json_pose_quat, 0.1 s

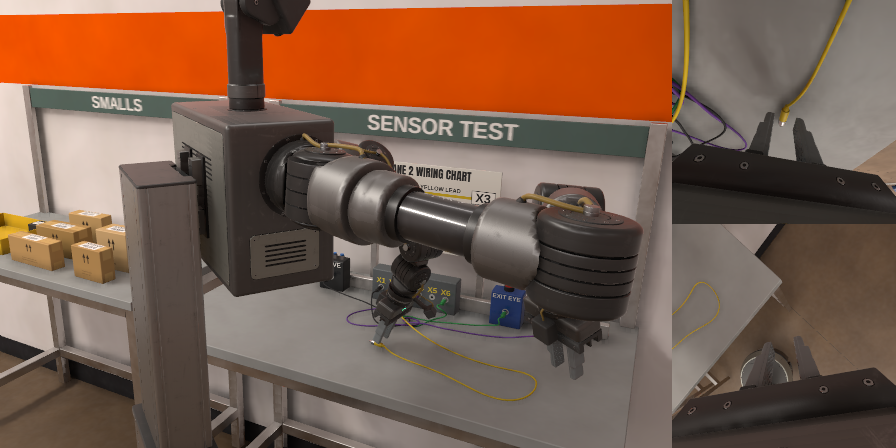R 427 -419 263, 34 6 -94, 1 -100 -7, 28. L 449 178 34, -16 32 -93, -90 -44 0, 28. Base. Camera -298 -1028 760, 43 85 -29, 89 -45 1
{"right": {"position": [0.427, -0.419, 0.263], "rotation": [0.033, -0.985, 0.001, -0.170], "gripper": 0.028}, "left": {"position": [0.449, 0.178, 0.034], "rotation": [0.096, -0.833, 0.522, 0.157], "gripper": 0.028}, "base": [0.000, 0.000, 0.000]}

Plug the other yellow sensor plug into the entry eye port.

{"right": {"position": [0.426, -0.419, 0.263]}, "left": {"position": [0.447, 0.183, 0.017], "rotation": [0.096, -0.833, 0.522, 0.154]}, "base": [0.000, 0.000, -0.001]}
